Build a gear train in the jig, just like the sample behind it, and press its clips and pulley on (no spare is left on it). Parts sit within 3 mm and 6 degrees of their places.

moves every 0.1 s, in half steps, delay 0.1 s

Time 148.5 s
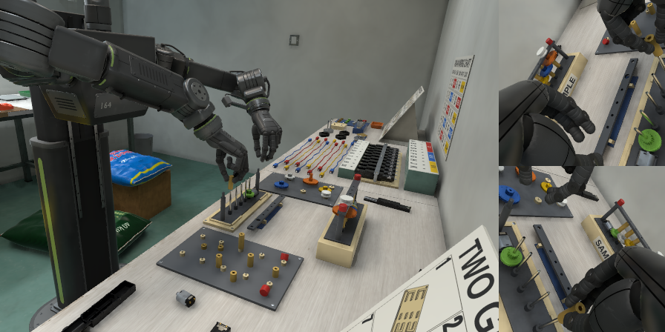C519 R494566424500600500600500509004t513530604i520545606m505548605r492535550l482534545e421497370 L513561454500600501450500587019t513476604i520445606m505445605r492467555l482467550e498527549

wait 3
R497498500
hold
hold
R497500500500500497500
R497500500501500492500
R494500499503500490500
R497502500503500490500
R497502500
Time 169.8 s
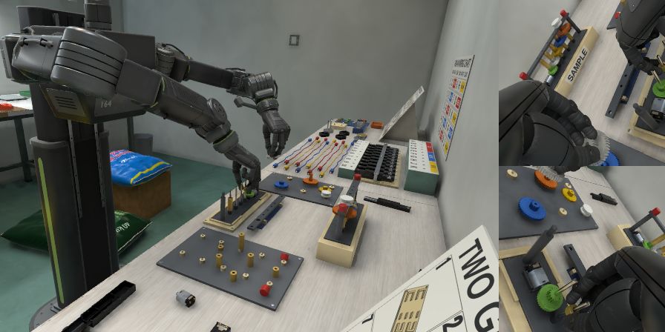C519 R503579442500600500600500505006t512529605i520549606m505548606r491535549l482535544e438506383 L521563471500600501447500585005t513469605i520452605m505451606r491465549l481465544e492525564

Rt501495500i500505500m500506500r500500501l500500501
Rr500498503
Rl501498503
Rm500502499r500499503
Rr500499502l500500503
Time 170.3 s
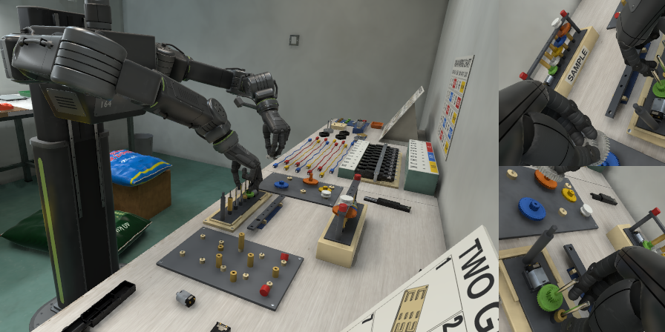C519 R503579442500600500600500505017t512524605i520554606m505554606r491534551l482534546e438506383 L521563471500600501447500585005t513469605i520452605m505451606r491465549l481465544e492525564

Rr500500502l500500502
Rr500500502
Rl500500501
Rl500500501
hold
Rr500500501
Lt499494497m500505497
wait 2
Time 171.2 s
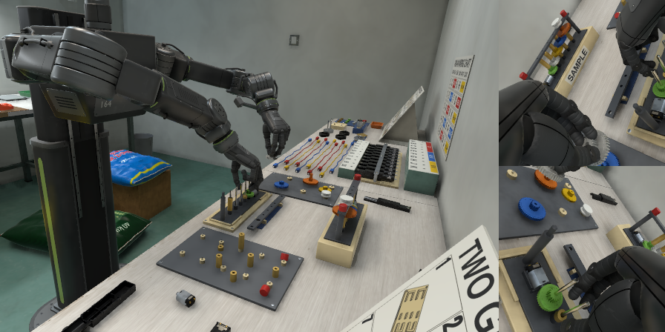C519 R503579442500600500600500505018t512524605i520555606m505554605r491533555l482533550e438506383 L521563471500600501447500585005t512470605i520452605m505451605r491465549l481465544e492525564

R499494498
R499490498 Lt500495499i500501500m500503499
R499480498 Lr500500501l501500501
R497470500 Ll501501501
R496458501
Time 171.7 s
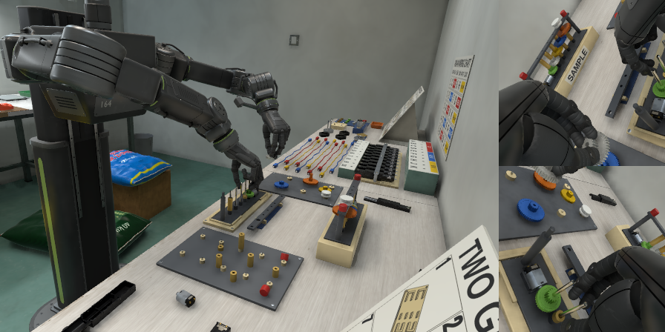C519 R503578441500600500600500505018t512524605i520555606m505554605r491533556l482533550e438505383 L521563471500600501447500585006t512470604i520452605m505451605r491465549l482465545e492525564

R496450498
R493450488 L495498496
R488458474500498500500 L494500492
R482468459500496500500 L490500483
R478478447 L485500476500498500500
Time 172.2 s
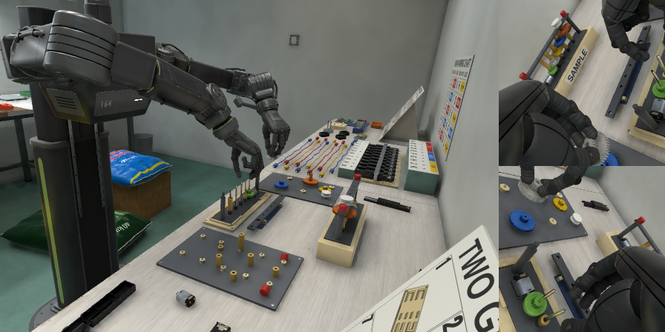C519 R502569440500600500600500505018t512524605i520555606m505555605r491533556l482533550e435500382 L521563470500600500447500585006t512470604i520452605m505451605r491465550l482466545e493525564

R475482439500496500500 L478500467
R473486436500496500500 L473502460500496500500
R474486435500494500500 L471502454499496498500
R473488436 L468504449499494498500
R473490436500494500500 L465504449
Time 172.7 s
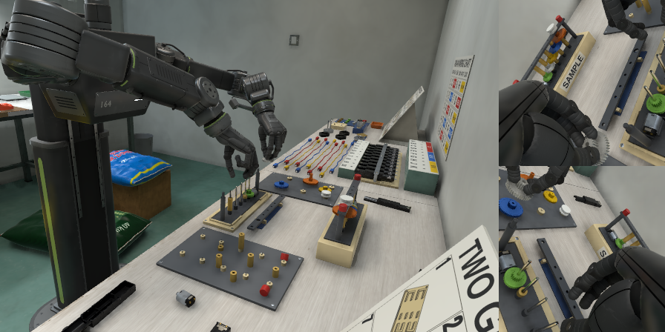C519 R498566429500600500600500508018t512524605i520555606m505555605r491533556l482533550e426498374 L517564464500600501445500584006t512470604i520452605m505451605r491465550l482466545e495527558

R473488436 L464504447500494500500
R472488439500494500500 L464504447e514508445
R475488442e449488475 L465502446500496500500
R478490449500496500500 L465502446500496500500
R481490457 L466502448500496500500e513498443
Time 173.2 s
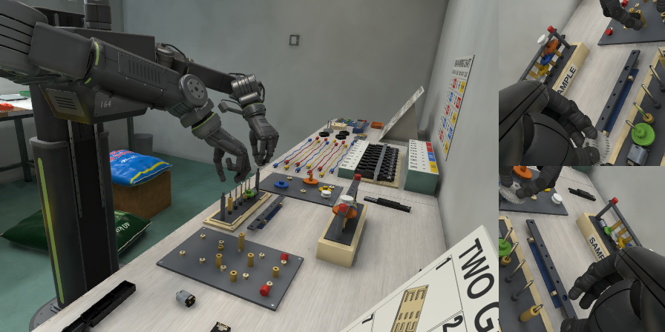C519 R494564417500600500599500512018t512524605i520555606m505555605r491533556l482533550e415497367 L511565454500600500443500582006t512470604i520452605m505451605r491465550l482466545e497529549

R485494469500498500500 L469506451500496500500e513492446
R489496478 L471510457499496498500e510492450
L476514463
L477518472
L483518480
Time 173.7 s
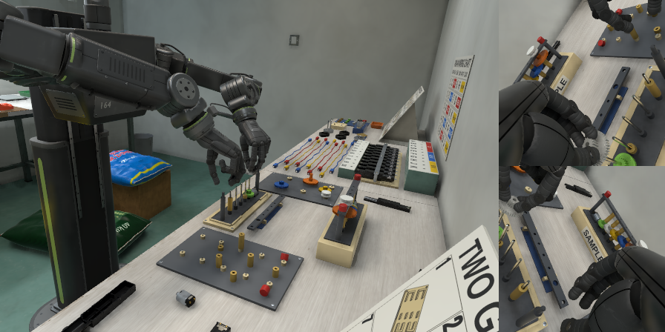C519 R491563410501600500599499513018t512524605i520555606m505555605r491533556l482533550e410496365 L505567445500600501440500580006t512470604i520452605m505451605r491465550l482466545e499529539

L489514488
hold
L496504498
Lt501495498
hold
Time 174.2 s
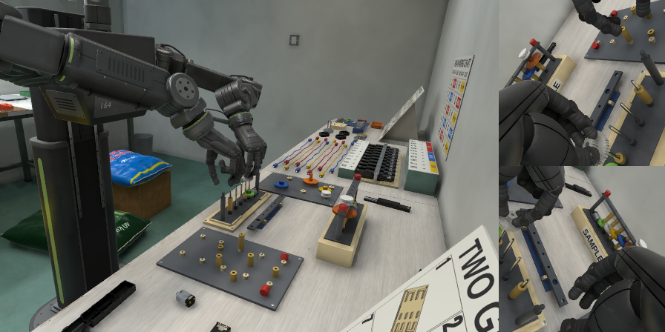C519 R491563410500600500599500513018t512524605i520555606m505555605r491533556l482533550e410496365 L504569442501600500440500580006t512470604i520452605m505451605r491465550l482466545e499530536

hold
hold
L497498502498500497500
L497498502496500491500
R498498501 L495498504495500486500
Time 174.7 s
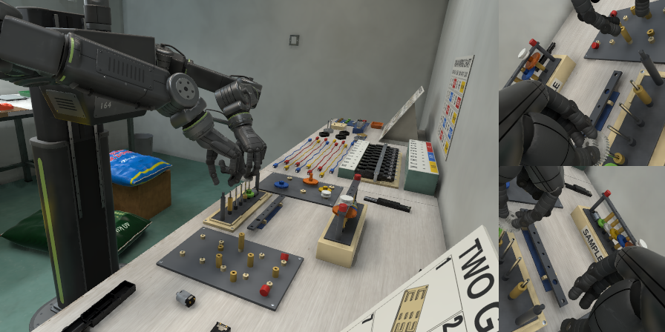C519 R491563410500600500599500513018t512524605i520555606m505555605r491533556l482533550e410496365 L503569442501600500440501580006t513470604i520452605m505451605r491465550l482466545e499530536

hold
L497500502
L498502501
L498504501
L497506500
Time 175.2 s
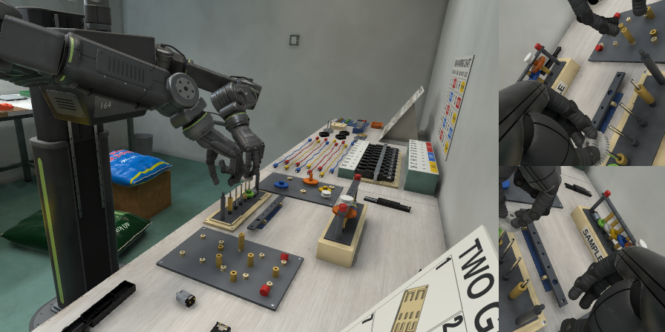C519 R491563410500600500599500513018t512524605i520555606m505555605r491533556l482533550e410496365 L503570442507600498440506580006t513470604i520452605m505451605r491465550l482466545e499531537

L497508500
L497510500
L498514501
L498514501t499496499i499502499
L498514501
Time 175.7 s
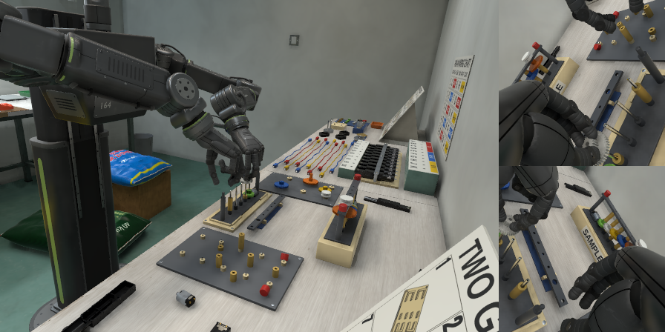C519 R491563410500600500599500513018t512524605i520555606m505555605r491533556l482533550e410496365 L503571442507600498441506580006t513470604i520452605m505451605r491465550l482466545e499532537

L498514501
L498514501
L498514501
L498514501
L498514501
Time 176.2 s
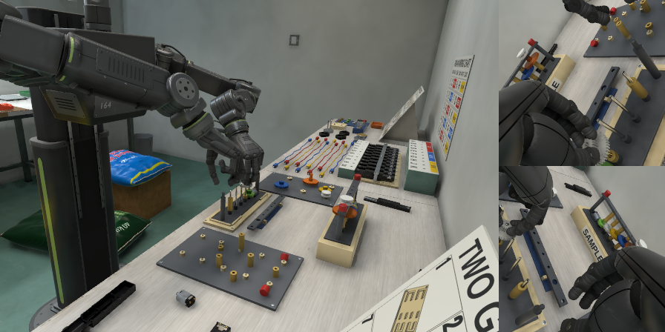C519 R491563410500600500599500513018t512524605i520555606m505555605r491533556l482533550e410496365 L503574442507600498441506580006t512470604i519452605m505451605r491465550l482466545e498534537

L498514501
L498516501
L498516501
L498514501
L498514501
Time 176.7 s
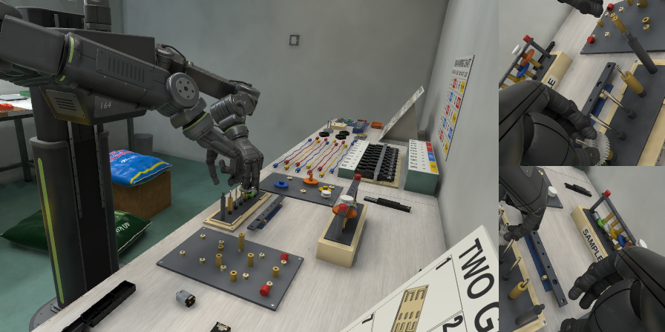C519 R491563410500600500599500513018t512524605i520555606m505555605r491533556l482533550e410496365 L503577442507600498441506580006t512470604i519452605m505451605r491465550l482466545e497535537

L498514501
L498512501
hold
hold
hold
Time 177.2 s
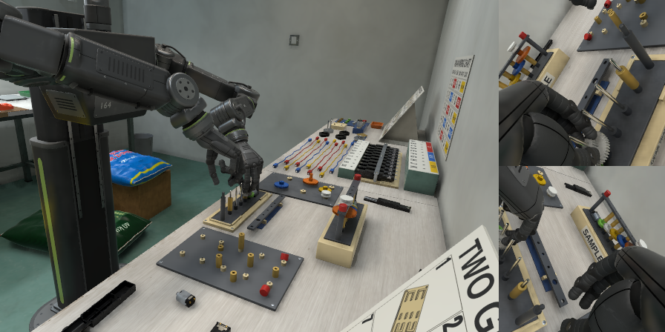C519 R491563410500600500599500513018t512524605i520555606m505555605r491533556l482533550e410496365 L503580442507600498441506580006t512471604i519452605m505451605r491465550l482466545e497537537

hold
hold
hold
L500500503
hold
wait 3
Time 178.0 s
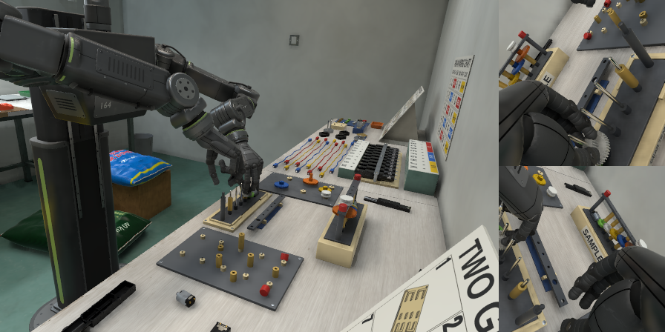C519 R491563410500600500599500513018t512524605i520555606m505555605r491533556l482533550e410496365 L503580442507600498441506580006t512470604i519452605m505451605r491465550l482466545e497537537

Lt500496499i500501500
L498500501t500499500m500501500
Lt500501500i500499500m500499500
Lt500501500m500498500
Lt500502500i500498500m500498500
Lt500503500i500497500m500497500
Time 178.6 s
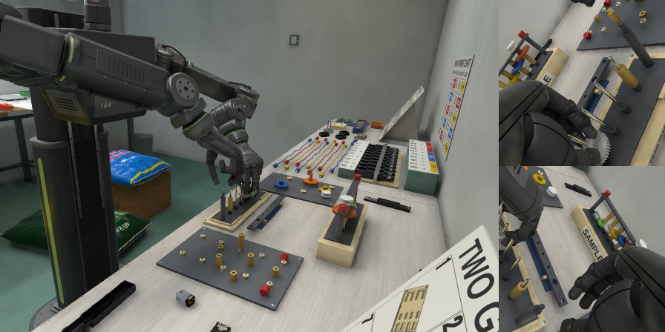C519 R491563410500600500599500513018t512524605i520555606m505555605r491533556l482533550e410496365 L503581442507600498441506580008t512472604i520451605m505450605r491465550l482466545e497537537

Lt500503500i500496500m500497500
Li500496500m500497500r500500502l500500501
Lt500502500r500502503
Li500498500l500500501
Lm500499500r500501503l500500501
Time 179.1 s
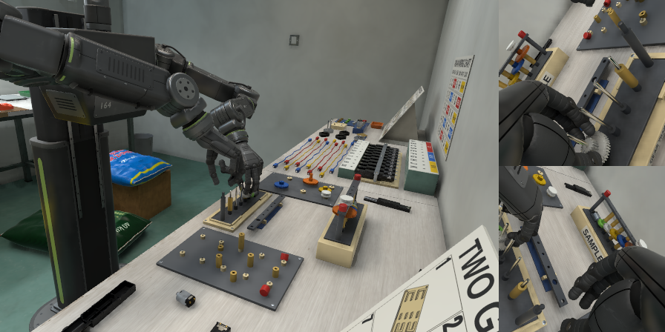C519 R491563410500600500599500513018t512524605i520555606m505555605r491533556l482533550e410496365 L503581442507600498441506580016t512475604i520447605m505446605r491465552l482466546e497537537

Ll500500501
Ll500500501
Lr500500501l500500501
Ll500500501
Ll500500501
Ll500500501
Ll501501502
R499498498 L498496501
R500500497 L498492501
R503500490500502500500 L498482501
R505502486500504500500 L498474501
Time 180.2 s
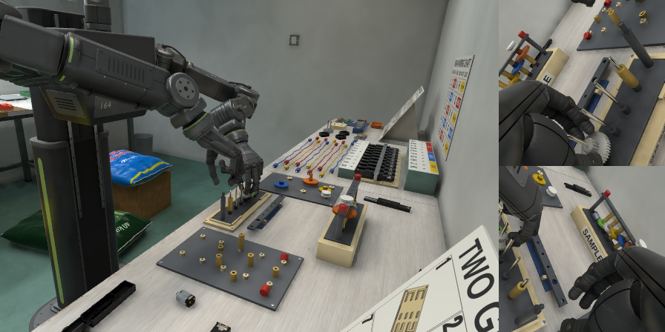C519 R491563410500600500599500513018t512524605i520555606m505555605r491533556l482533550e409496365 L503580442507600498441506580018t512476604i520446605m505445605r491467555l482467550e497537537

R510502480500506500500 L498460501e508476497
R514502475500508500500 L498450501
R519500471500508500500 L502440503
R522500466499510498500 L508438507500498500500
R525500459499512498500 L526446515501496502500
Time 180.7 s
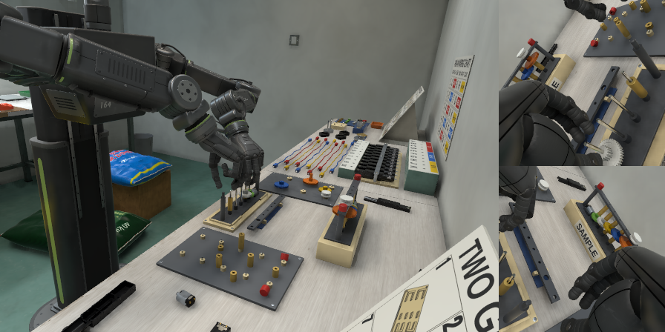C519 R494563406500600500600500510018t512524605i520555606m505555605r491533556l482533550e410496365 L503573442507600498440506580018t512476604i520446605m505445605r491467555l482467550e498533537

R528502454499514498500 L547462523502494503500
R529504451500514500500 L565474531501492504500
R530504450500514500500 L577484538502490506500
R530504450500514500500 L581486540502490506500
R530504450500514500500 L584488540502488506500
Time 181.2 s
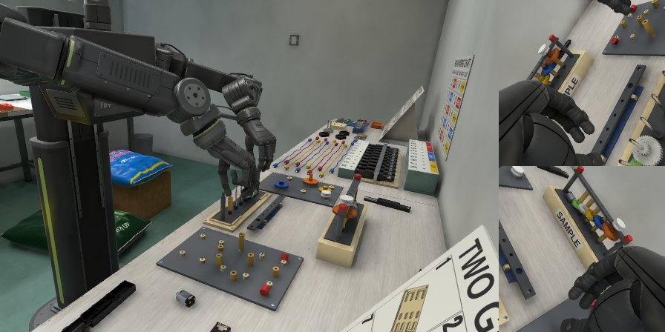C519 R499564397500600501600500501018t512524605i520555606m505555605r491533556l482533550e411497365 L512566446505600499437504578018t512476604i520446605m505445605r491467555l482467550e499528541

R530504450497514500500 L583490538502490506500
R530504450497514500500e522502509 L583492538501490504500t501501500i500499500m500499500e501482519
R529508451499512498500e522504509 L581500540501490504500
R527514455500512500500 L581508542501490502500
R526518458500512500500 L580514541500490500500
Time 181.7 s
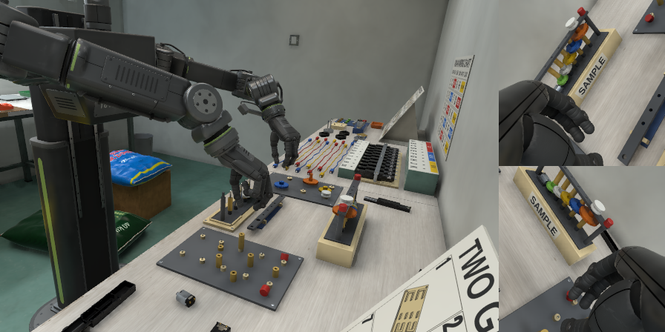C519 R505565388500600500600500492018t512524605i520555606m505555605r491533556l482533550e414498366 L528564453501600500432500574019t513476604i520445605m505445605r491467555l482467550e499525545

R526522458499512498500 L577518540499490498500
R528522457499512498500 L577520540499490498500
R528524457499512498500 L575520542500490500500
R526524458499512498500 L577520540500490500500
R526524458499510498500 L577520540502490499500
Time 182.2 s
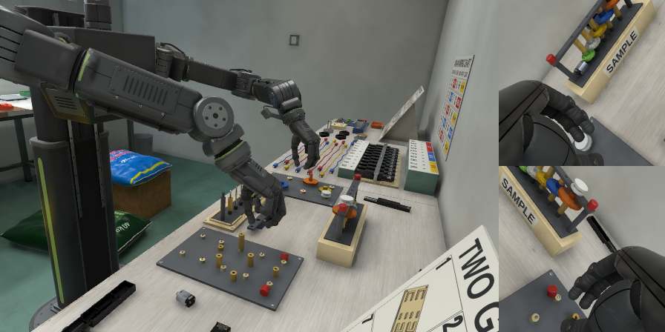C519 R511570379500600500599500485018t512524605i520555606m505555605r491533556l482533550e418501368 L543568461500600500428500569020t513477604i520445605m505444605r491467555l482467550e498525548

R523524461500510500500 L574520537500492497500
R523524463500508500500 L569522536500492497500
R519526471500506500500 L557526530499494498500
R515526479499504498500 L545532524
R508526487 L532532516
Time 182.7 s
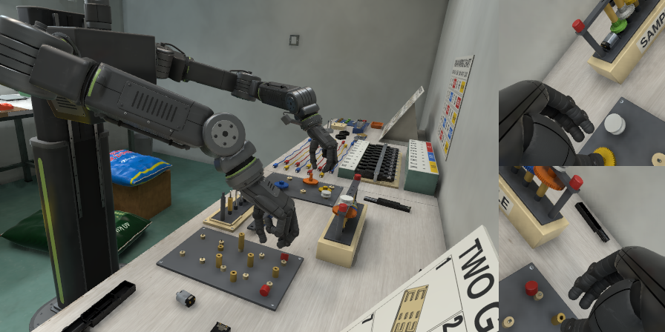C519 R516575372500600501598500479018t512524605i520555606m505555605r491533556l482533550e423505371 L557572468500600500424500565020t513477604i520445605m505444605r491467555l482467550e498526547

R504522492 L521530512
R502516493 L513524508
R500512497 L509516506
L505510504
hold
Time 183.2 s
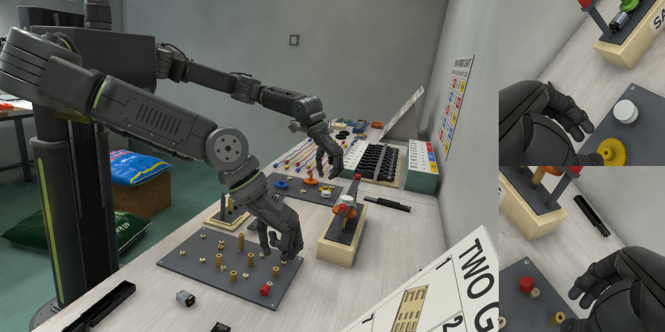C519 R518579370500600500597500478018t512524605i520555606m505555605r491533556l482533550e424508372 L562578471500600500423500564020t513477604i520445605m505444605r491467555l482467550e498528545

hold
hold
hold
R498502501 L496500501
R498506501 L496504501
R498512501 L497512500
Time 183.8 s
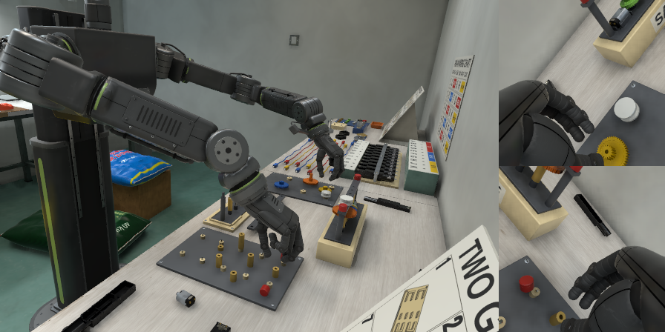C519 R518580370500600500597500478018t512524605i520555606m505555605r491533556l482533550e425508372 L563579471500600500423500564020t513477604i520445605m505444605r491467555l482467550e498529545

R498518501 L497518500
R498524501 L499524498
R498526501 L499526498
R497526500 L499526498
R497526500 L497524500
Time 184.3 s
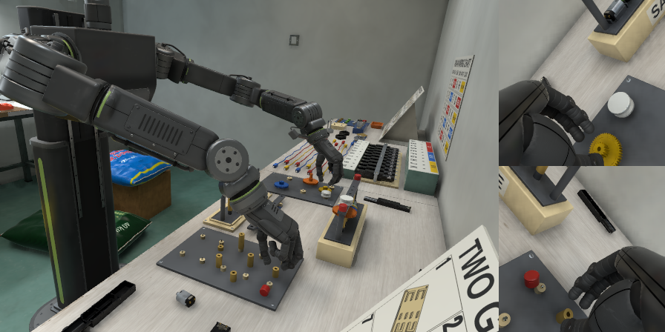C519 R518584370500600500597500478018t512524605i520555606m505555605r491533556l482533550e425511372 L563583471500600500423500564020t513477604i520445605m505444605r491467555l482467550e498530544

R497524500 L496520501
R497518500 L496514501
L497508500
hold
hold
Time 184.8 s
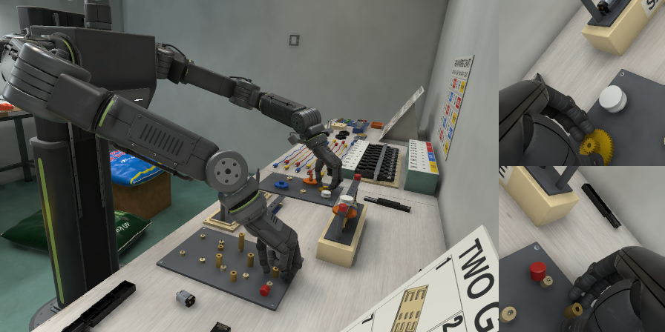C519 R518588369500600500597500478018t512524605i520555606m505555605r491533556l482533550e426513373 L563586470500600500423500564020t513477604i520445605m505444605r491467555l482467550e497532543

hold
L497498502
Rt500505499i500496499m500498500 L496498505t500497500i500502500m500503500
Rt500507499i500493499m500496500 Lt500495500i500504500m500505500
Rm500496500 Li500504500m500505500
Rt500504500i499496500m500495500 Lt500496500i500504500m500506500
R497498502t500503500i499496500m500495500 Lt500496500i500504500m500506500
